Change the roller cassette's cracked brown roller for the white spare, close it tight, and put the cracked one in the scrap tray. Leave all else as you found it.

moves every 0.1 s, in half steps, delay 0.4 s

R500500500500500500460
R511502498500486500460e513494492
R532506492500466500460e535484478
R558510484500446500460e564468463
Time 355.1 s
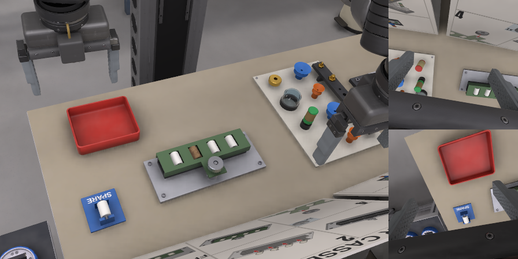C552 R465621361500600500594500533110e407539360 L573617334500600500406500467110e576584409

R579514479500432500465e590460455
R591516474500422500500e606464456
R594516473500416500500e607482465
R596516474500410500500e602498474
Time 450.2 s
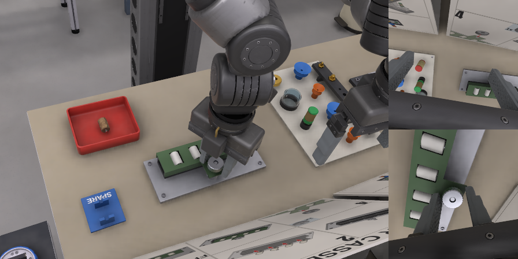C552 R526649344500600500589500455036e482536351 L573617334500600500406500467110e576584409

hold
hold
hold
hold
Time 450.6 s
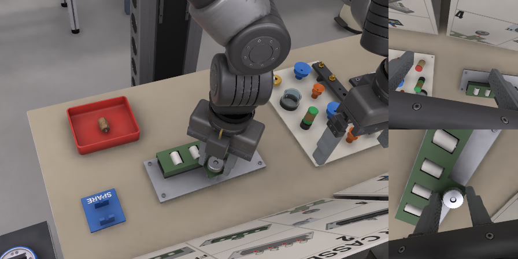C552 R526649344500600500591500459036e482536351 L573617334500600500406500467110e576584409

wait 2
R500498500500546500500
R500498500500592500500
R500500500500612500500
R502500501500612500500
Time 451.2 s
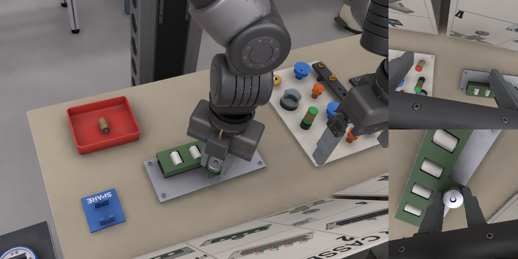C552 R526649344500600500590500456028e482536351 L573617334500600500406500467110e576584409

R502500501500614500500
R502500501500614500500
R502500501500612500500
R500500500500612500500
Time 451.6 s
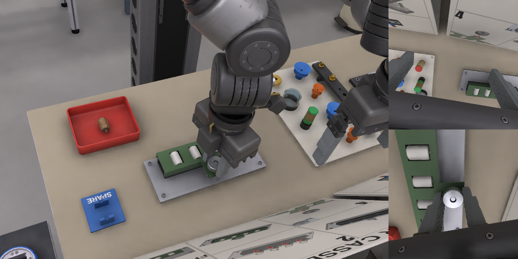C552 R526649344500600500541500409028e478541351 L573617334500600500406500467110e576584409

R500500500500614500500
R500500500500612500500
R500500500498612499500
R500500500498614499500e492522504
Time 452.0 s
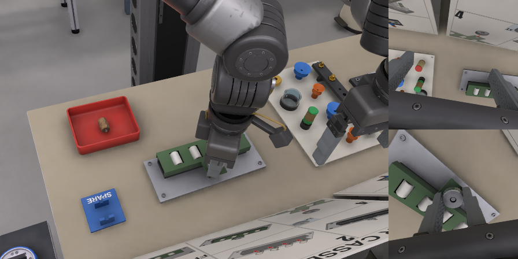C552 R526649344500600500461500408028e475548351 L573617334500600500406500467110e576584409

R500500500500614500500
R500500500500612500500
R500500500500614500500e499508502
R500500500500612500500e503496499
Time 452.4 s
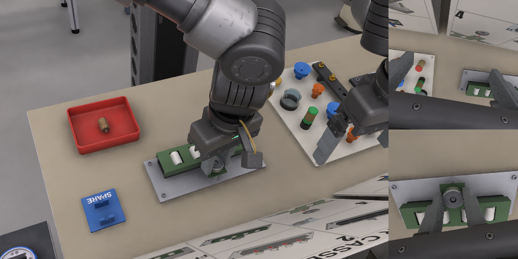C552 R526649344500600500403500475028e472553352 L573617334500600500406500467110e576584409

R500500500500614500500e500498500
R500500500500614500500e496502501
R500500500500612500500e500502500
R498500499500614500500e501498498
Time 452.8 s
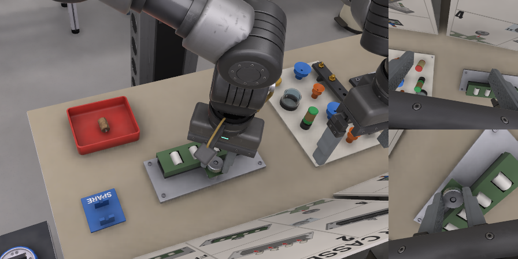C552 R526649344500600500410500544028e472556352 L573617334500600500406500467110e576584409

R498500499500614500500e500498500
R498500499500614500500e500498500
R500500500500614500500e499506502
R500500500500608500500e500502500
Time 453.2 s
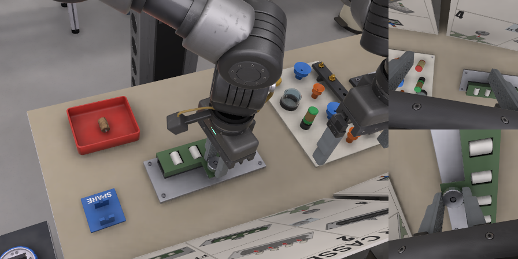C552 R526649344500600500471500596028e471556352 L573617334500600500406500467110e576585409

R500500500500570500500
R500500500500530500500
hold
hold
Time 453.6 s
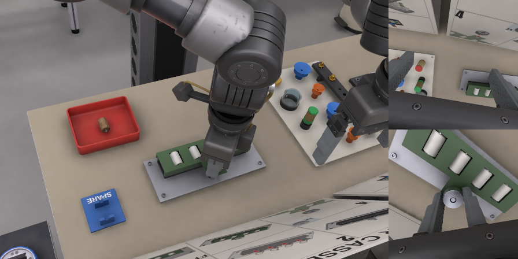C552 R526649344500600500548500588028e471556352 L573617334500600500406500467110e576584409

R500500500500504500515
R500500500500504500514
hold
hold
R500496500500500500500
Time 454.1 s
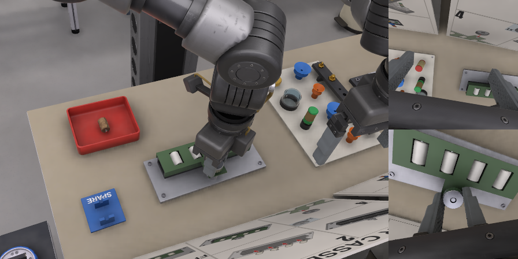C552 R526649344500600500558500581028e471556352 L573617334500600500406500467110e576584409

R500476500
R499452502500500500540e498458487
R497432508500500500540e494432481
R494424517500500500540e494420481
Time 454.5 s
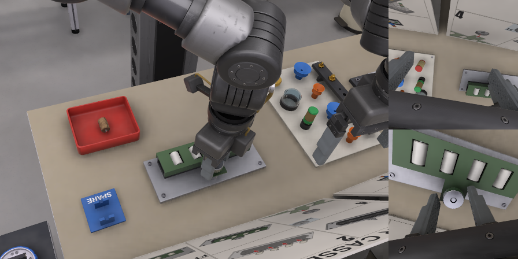C552 R526649344500600500559500581042e471556352 L573617334500600500406500467110e576584409

R488414528500500500540e487404483
R483410537502500501540e487402487
R485422533e490416492
R490448524e495440496
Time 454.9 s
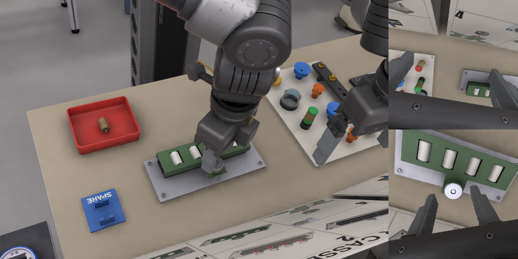C552 R525639345500600500559500581063e470544349 L573617334500600500406500467110e576585409

R495474513e500466500
hold
hold
hold
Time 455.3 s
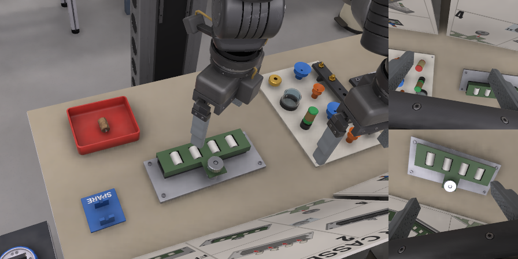C552 R522621352500600500559500580110e467527347 L573617334500600500406500467110e576584409

hold
hold
hold
hold
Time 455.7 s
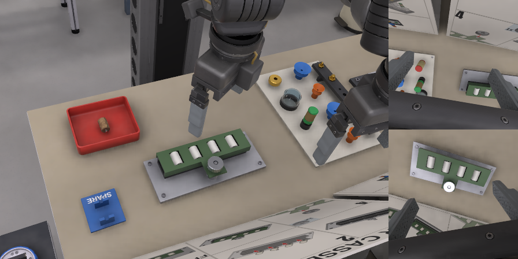C552 R522620352500600500559500581110e467525347 L573617334500600500406500467110e576585409

hold
hold
hold
hold
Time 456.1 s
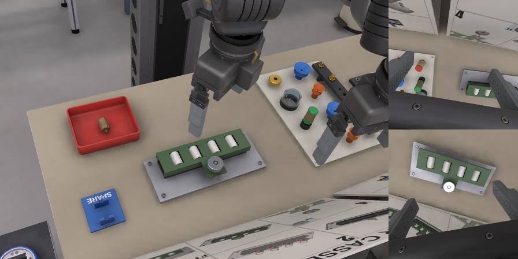C552 R522620352500600500559500581110e468525347 L573617334500600500406500467110e576585409

hold
hold
hold
hold
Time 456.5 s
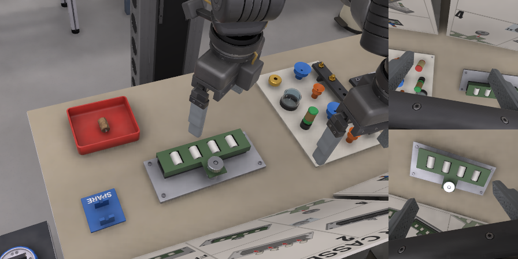C552 R522620352500600500559500581110e468525347 L573617334500600500406500467110e576585409

hold
hold
hold
hold
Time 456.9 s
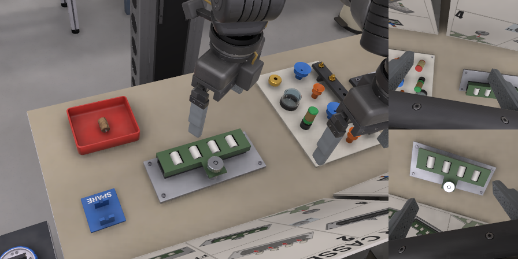C552 R522620352500600500559500581110e468525347 L573617334500600500406500467110e576585409

done
